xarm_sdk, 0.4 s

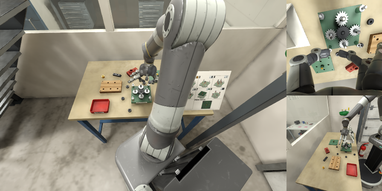R 445 -241 150, 5 3 -100, 72 69 6, 22, tips 0 -24 158, 30 123 158, 0 21 160, -30 124 158. Base. Head -36 55. Camera -1 114 795, 46 -34 -82, -59 -81 0
arm.set_servo_cartesian([444.9, -241.5, 150.0, 176.8, 0.8, 133.8])
arm.set_gripper_position(122)
arm.move_thumb(0.0, -23.9, 157.9)
arm.move_index(30.3, 122.8, 158.5)
arm.move_middle(0.0, 21.2, 159.7)
arm.move_ring(-30.3, 124.1, 157.5)
base.move(0.0, 0.0, 0.0)
head.move(-36.1, 55.0)

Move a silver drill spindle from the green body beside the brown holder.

arm.set_servo_cartesian([408.8, -168.4, 136.9, 176.7, 0.4, 144.6])
arm.set_gripper_position(124)
arm.move_thumb(0.0, -23.9, 158.1)
arm.move_index(30.3, 124.4, 156.9)
arm.move_middle(0.0, 21.8, 159.9)
arm.move_ring(-30.3, 125.3, 156.7)
